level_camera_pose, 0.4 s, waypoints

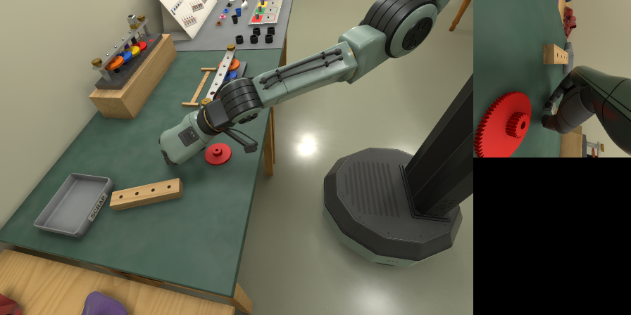R -223 471 414, -42 71 56, -80 0 -60, 20, tips 19 29 148, 20 84 150, 8 52 90, -13 48 80. Base. Camera 1310, -12 78 61, 99 15 0
R444618353458571556420500440020t500500500i500500500m500500500r500500500 B500500500

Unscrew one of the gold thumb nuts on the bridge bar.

R446606351460573556418498443019
